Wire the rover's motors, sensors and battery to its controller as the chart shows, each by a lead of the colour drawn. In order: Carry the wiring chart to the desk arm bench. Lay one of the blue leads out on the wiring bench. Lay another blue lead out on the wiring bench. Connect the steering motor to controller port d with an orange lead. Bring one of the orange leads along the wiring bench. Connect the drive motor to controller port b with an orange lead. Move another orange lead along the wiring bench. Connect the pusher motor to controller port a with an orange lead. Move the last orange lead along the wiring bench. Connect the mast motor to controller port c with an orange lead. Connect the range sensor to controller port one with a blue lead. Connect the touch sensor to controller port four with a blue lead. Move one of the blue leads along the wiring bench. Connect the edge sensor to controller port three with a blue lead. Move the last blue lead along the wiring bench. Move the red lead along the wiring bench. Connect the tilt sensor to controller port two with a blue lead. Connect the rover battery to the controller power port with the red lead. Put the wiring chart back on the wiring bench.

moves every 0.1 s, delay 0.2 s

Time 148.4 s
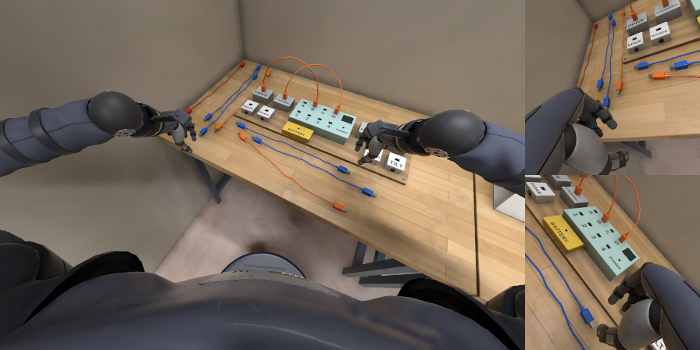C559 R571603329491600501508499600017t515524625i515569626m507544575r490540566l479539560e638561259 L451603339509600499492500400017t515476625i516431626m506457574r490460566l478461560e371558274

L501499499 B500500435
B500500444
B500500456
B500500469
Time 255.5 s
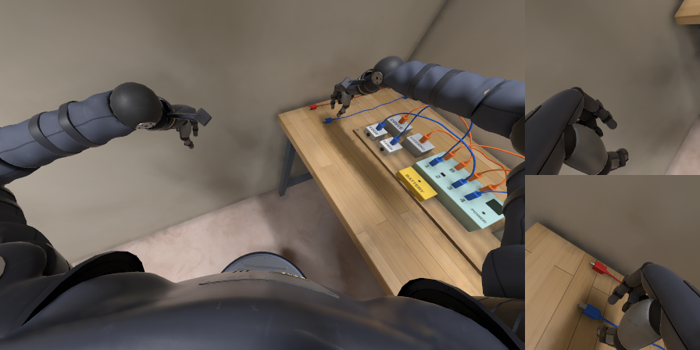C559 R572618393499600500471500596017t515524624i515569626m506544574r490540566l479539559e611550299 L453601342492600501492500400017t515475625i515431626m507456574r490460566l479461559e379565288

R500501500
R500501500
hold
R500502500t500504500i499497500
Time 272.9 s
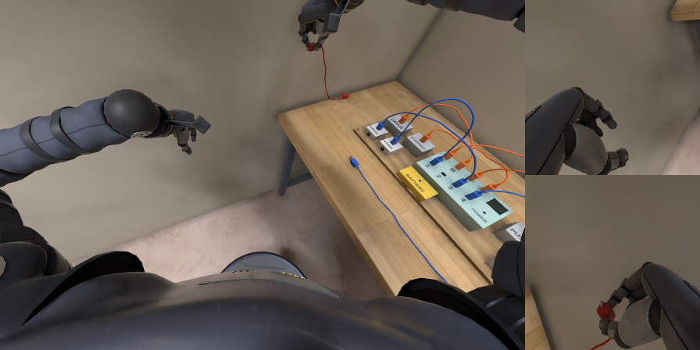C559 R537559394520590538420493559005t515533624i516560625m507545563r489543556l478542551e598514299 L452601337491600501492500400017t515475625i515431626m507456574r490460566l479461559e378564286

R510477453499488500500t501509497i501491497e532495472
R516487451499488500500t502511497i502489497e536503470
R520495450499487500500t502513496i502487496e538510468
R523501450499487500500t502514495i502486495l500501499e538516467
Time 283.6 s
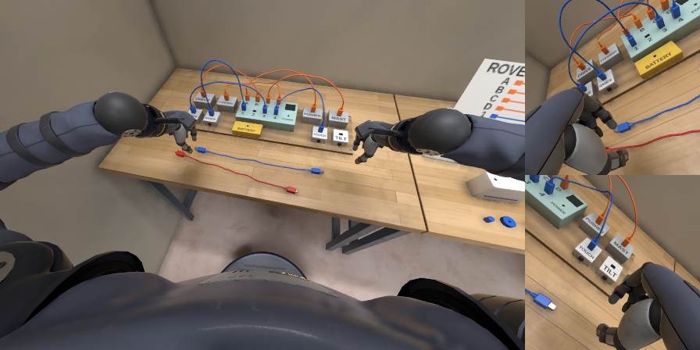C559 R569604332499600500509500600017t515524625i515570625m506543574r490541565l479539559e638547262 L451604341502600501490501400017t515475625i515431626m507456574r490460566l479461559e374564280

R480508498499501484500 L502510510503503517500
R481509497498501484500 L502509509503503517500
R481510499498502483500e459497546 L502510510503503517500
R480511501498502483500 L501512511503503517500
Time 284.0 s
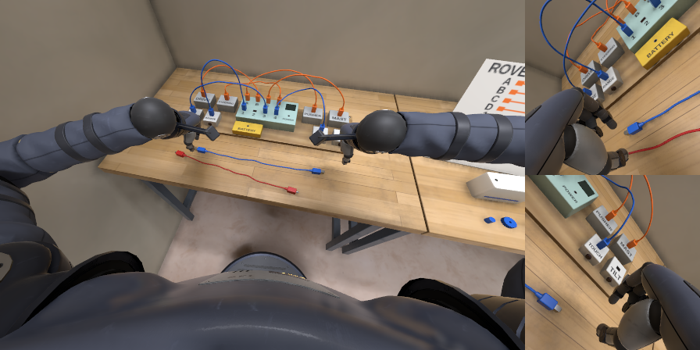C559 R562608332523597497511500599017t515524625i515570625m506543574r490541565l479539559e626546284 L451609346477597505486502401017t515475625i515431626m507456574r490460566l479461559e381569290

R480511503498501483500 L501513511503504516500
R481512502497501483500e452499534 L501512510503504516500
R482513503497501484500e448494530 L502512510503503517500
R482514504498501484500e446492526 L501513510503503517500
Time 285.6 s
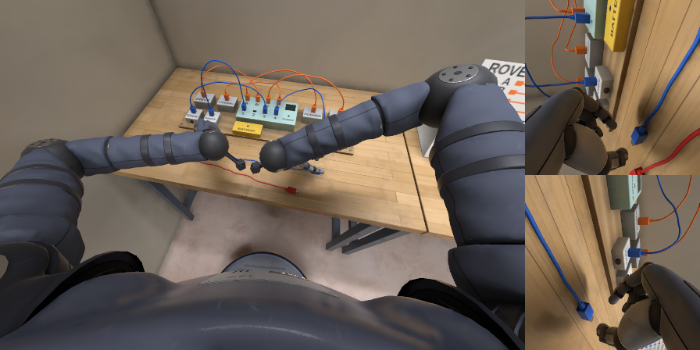C559 R546624335570571488516500599016t515525624i515569625m506543574r490541565l479539559e578548316 L450624356432571518474499403014t515473624i516432625m507456574r490460566l478461559e399577305

R500513499t499500500i499499500m500500501r500500501l501500501 L500513500t501493499i501506499m500500497r500500497l500500498
Rt500502500i500498500 Lt501490498i501510498l501500497
Rt500498501i500500501 Lt500503501i500498501m500500502r500500501l500500501
R500500500t500503500i500497500m500501500r500500499l500500499 Lt500501500i500501500m500500501r500500501l500500501
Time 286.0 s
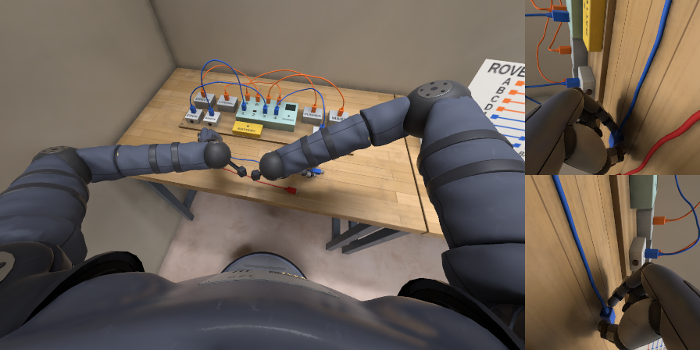C559 R546632334570570488516500599010t515530624i515565625m506543574r490540566l479539559e576554316 L450632356432571518474500403005t515466623i516437624m506456572r490460564l479461558e400582303

Rt500502500i500498500r501500500l500499500 Lt500499500m500500498r500499498l500499499
Rt500505500i500495500r501500500 Li500502500r500500497
Rt500504500r500500501 Lm500500497r500500497l501500498
Rt500504500i501495500r499500500 Lt500498500i500503500m500500497r500499498l500499498
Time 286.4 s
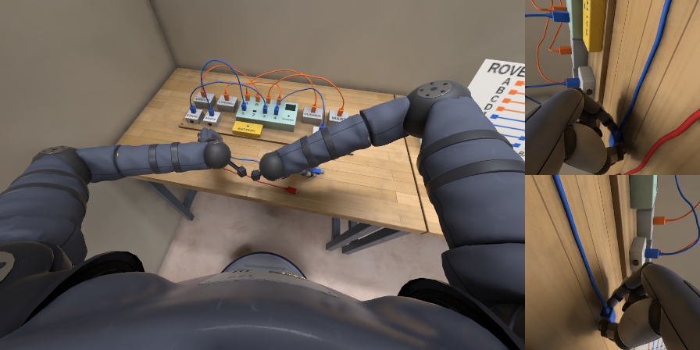C559 R546632334570570488516500599008t515531624i515564625m506544574r490540566l479539559e576554316 L450632356432571518474500403005t515467624i516437624m507456571r490460563l479460557e400582303

Rt500502499i500497499l500501500 Lt500497499r500499498
Rt500506498i501493498m500500499r500500498l500501499 Li500503499
Rt501510496i502490496m500500497r500500497l501500497 Lt500496499i500504499l500500499
Rt501512496i502489496r500500497l501500497
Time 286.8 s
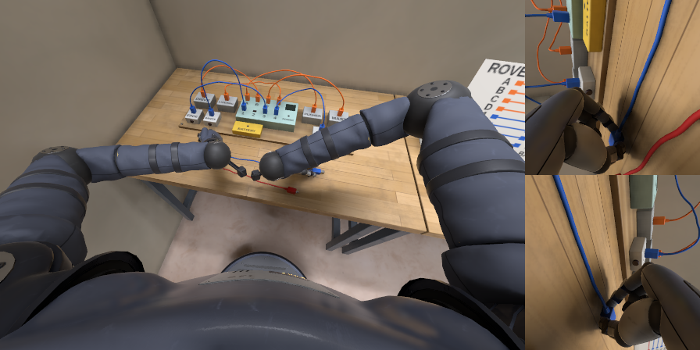C559 R546632334570570488516500599005t515533624i515561626m506544574r490540566l479539560e576554316 L450632356432571518474500403004t515466624i516438625m507456568r490459560l478459555e400582303

Rm500500497r500500497 Lm500500499
Rt501511497m500500497r500500497l501500497 Lr500499499
Rm500500497r500500497
Rm500500497r500500497l500500498
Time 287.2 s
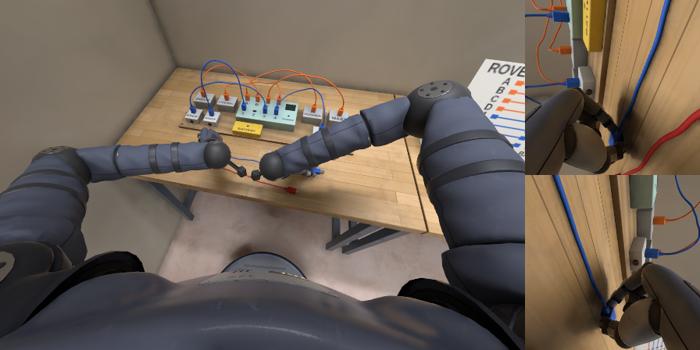C559 R546632334570570488516500599003t515534624i516560625m506544570r490540562l479539556e576554316 L450632356432571518474500403004t515466624i515438625m507456567r490459560l478459554e399582303

R500498500500500501500t502513496i502488496m500500497r500501497l500500498 L500498500500499499500t501495499i501505499
R501487500501500505500t502516495i502485495m500500497l500501498e512488498 L501488500498499496500t501494498i501506498m500499499r500500499l500500499
R503476501501501510500i502484495m500500497r500501498e523480496 L502476501497499492500m500499498r500500498
R506472501501502514500i502484494m500500497l500501499e533477491 L505470501496498488500l500499498e494492499
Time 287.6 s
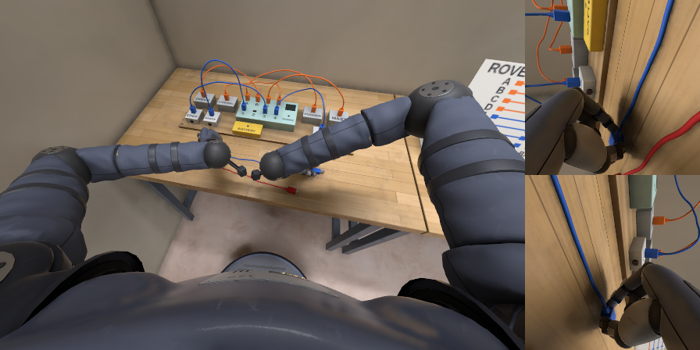C559 R546631334569571488516500599003t515534624i516560625m506544567r490540559l479539553e577554315 L450631356432572517475499403004t515466624i516439625m507456567r490458559l478459554e400582303

R509473501501503517500r500501498l500501499e540480486 L508471501494497486500t500494499m500500498r499499499e492486501
R510477502501503518500 L510475502494498485500
R511481503501503518500 L512478503494498485500t500493498i501507498r500499499
R511484503501502518500t502517494m500501499r499502499l500501499 L512481502494497485500i501506499
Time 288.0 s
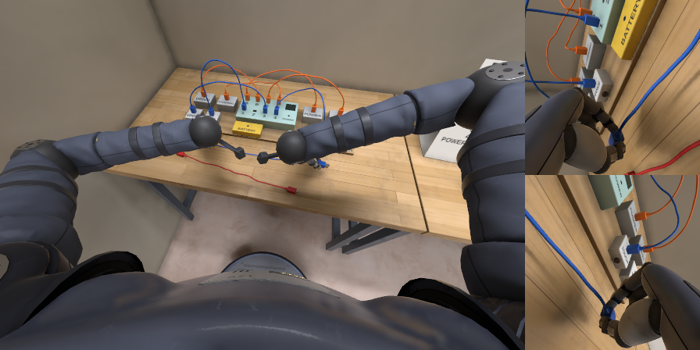C559 R548620335551585488519502598003t515534624i516559625m507545563r490541557l478541552e590545312 L453619356446584510477497403004t515466624i516439625m507455564r490458557l478458552e396577303

R511486503501502518500 L512483502494497485500
R512488502501503518500 L513486502494498484500t501494499
R513490502501503518500 L514487503494498484500
R513492503501502518500e535501467 L514489503494497485500
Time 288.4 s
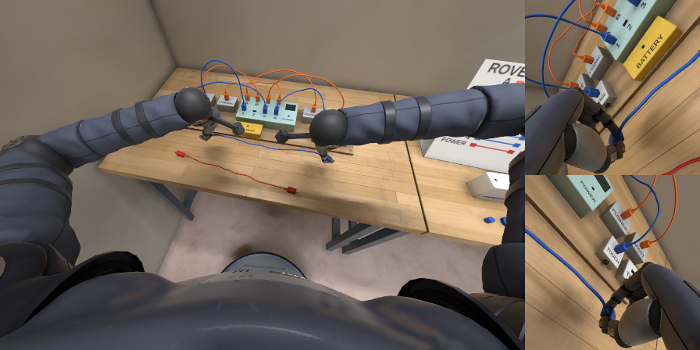C559 R552613336526596488522506597003t515534624i516560625m507545562r490543556l478542551e608542302 L459612356467594500480493402003t515465623i516438625m507455564r490457557l478458552e395573303

R513494503501502518500e532503466 L515490502494497485500
R514494503501503518500e528506466 L515491502494498485500
R514495503501503519500e528507463 L515491503494498485500
R514496503501503519500 L515492503494497485500
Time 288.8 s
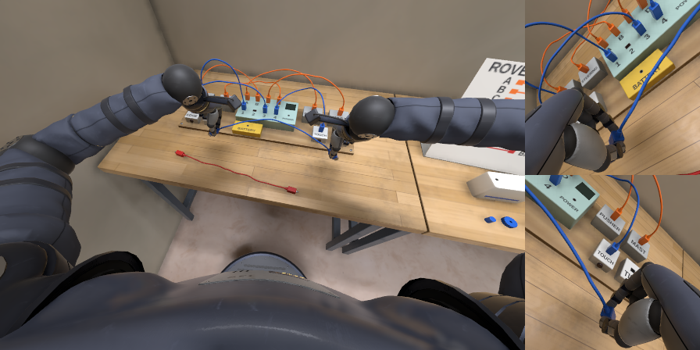C559 R556610337499599489523511597003t515534624i516560625m507545562r490543556l478542551e623543288 L466607357489599490481488402003t515465624i516438625m507455564r490457557l478458552e395573304

R514496503501502518500 L515493503494497485500
R514496504502502518500 L515494505495498485500
R514497505502503518500 L515494506495498485500
R514498506501503518500 L516494507494497485500
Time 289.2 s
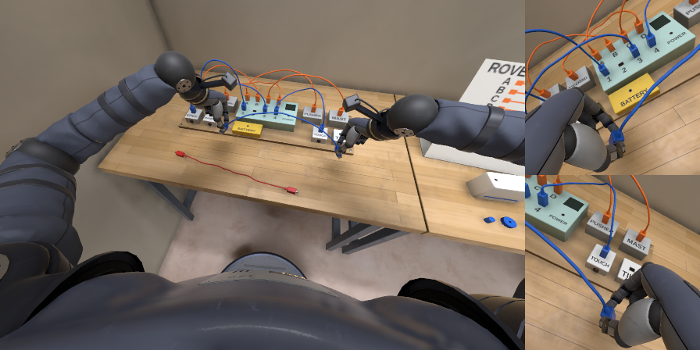C559 R561608339471595491523516596003t515534624i516560625m507545562r490543556l478542551e633547272 L474604358512597481482484403003t515465624i516438625m507455564r490457557l478458552e396575304

R514499506501502518500 L517495509494497484500e505504502
R514500508502502518500 L518495513495498484500
R514500511502503518500 L518496518496498485500
R515502516503502516500 L519498528497498486500
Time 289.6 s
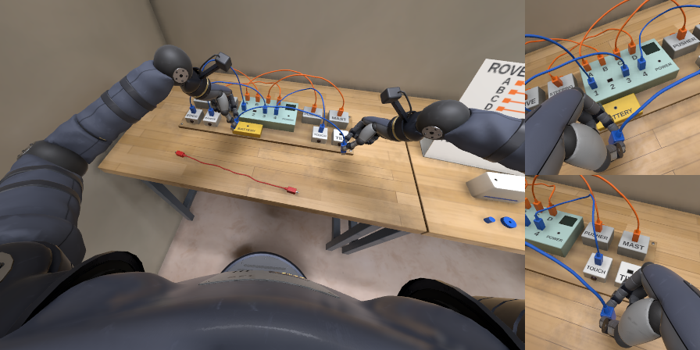C559 R566607342446584495521520596003t515534624i516560625m507545562r490543556l478542551e638550260 L482601362535590474481480404003t515465624i516438625m507455564r490457557l478458552e398577304

R514505522504502513500 L519501538498498488500
R511508526505501507500 L516506545501499492500i501508498
R508509529506501502500 L512510547505499497500t501492497i501509497
R507509530508501499500e494504518 L508514543509499499500t501488496i501512496m500500499
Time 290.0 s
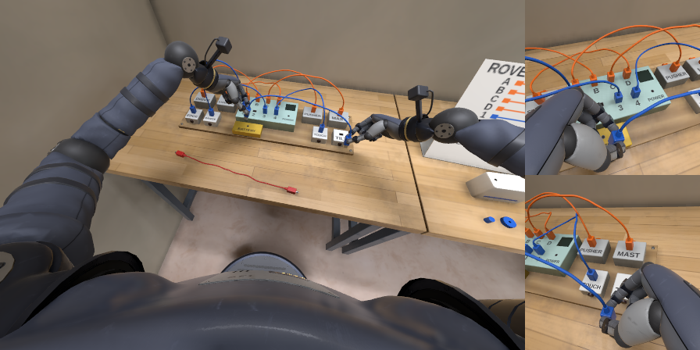C559 R572608350429571500520520596003t515534624i516560625m507545562r490543556l478542551e639552256 L491600375552580471479479404003t515465624i516438625m507455564r490457557l478458552e406581308

R506508530510500498500e493505519 L507516535511499498500t501487496i502513496l500500499
R505506527510500497500e494506515 L505518524511499498500t501485495i502515495
R505505522509500498500e495505512 L502517516510500499500t502483494i503516494
R503502513506500499500e497502507 L500511508507500499500
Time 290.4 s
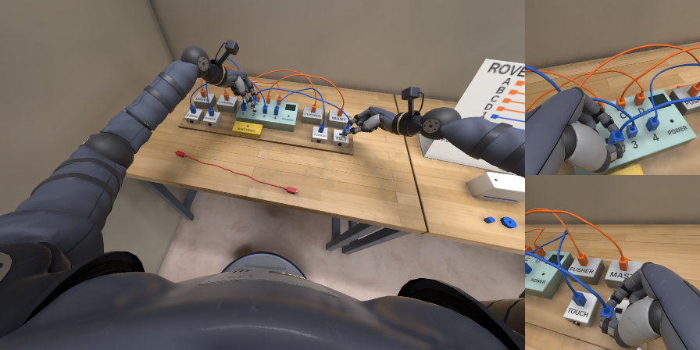C559 R575612363430571509520507598003t515534624i516560625m507545562r490543556l478542551e637554264 L495607393555581481479492403003t515465624i515439625m507455563r490457556l478458551e417582313

R501501504e499501502 L500505502t502486496i503514496m500499500r499500499
Re500502499 Lt501492498i501508498
Lt501493498i500507498
R501500500500501500500
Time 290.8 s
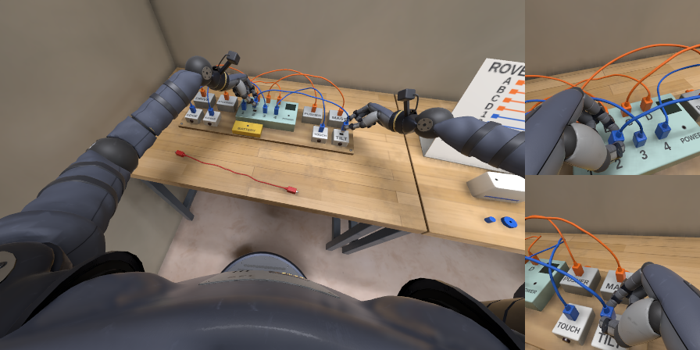C559 R576612368431571514520500598003t515534624i516560625m507545562r490543556l478542551e635556267 L495610396556582488479500402003t515465624i517439626m507455563r490457556l478458551e418585313

Li501508498r500500501l501500501
hold
hold
R500503499502501501500 L500501499500497493500
